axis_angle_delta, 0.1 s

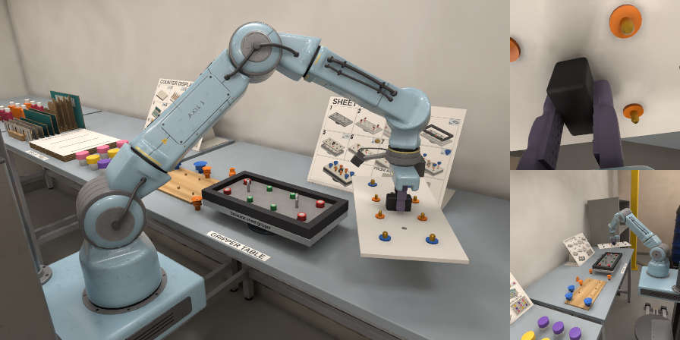R 527 -373 992, 1 0 -100, 86 51 1, 24. Base. Camera -243 -644 1370, 69 62 -37, 66 -75 -4

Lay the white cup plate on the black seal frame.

position: -1.0 5.5 0.6; rotation: -0.04 0.06 1.00 9.5; gripper: 1.2
